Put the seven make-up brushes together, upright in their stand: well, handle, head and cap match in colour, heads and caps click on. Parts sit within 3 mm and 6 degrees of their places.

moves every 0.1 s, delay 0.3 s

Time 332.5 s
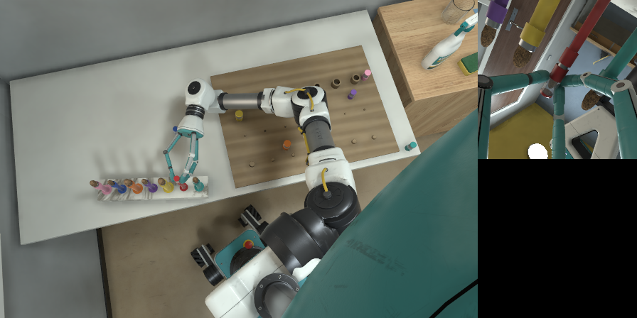C575 R451766302479505402598501479011t500482699i506507698m494506697e552738348

Rt500498500i502501500m497501500
Rt500494500i507503501m493503501
Rt500489500i515506501m486506501
Rt500492500i514505501m487506501
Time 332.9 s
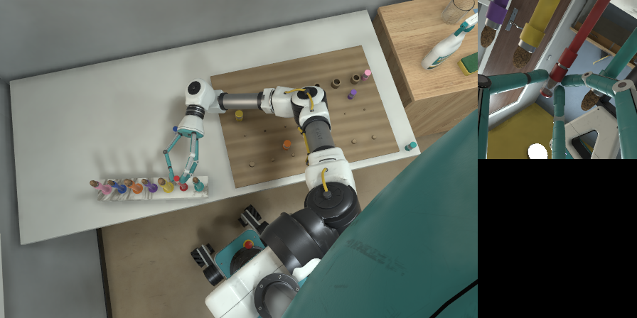C575 R451766302479505402598501479016t500480699i508509698m492508697e552738348

Rt500498500i510503501m490504501
hold
R500499501
R501499503i501500500
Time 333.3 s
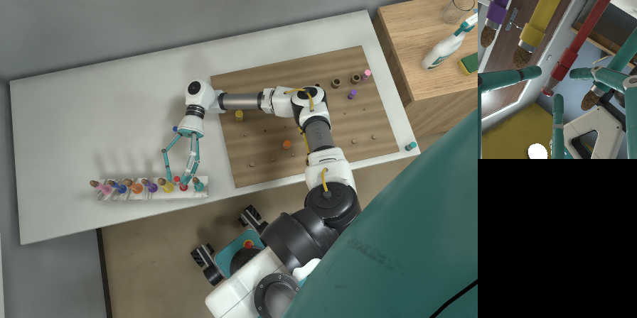C575 R451766302479505402598501479042t500470699i522514699m478514699e552738348

R502499507
R502499510
R503499513
R503499515
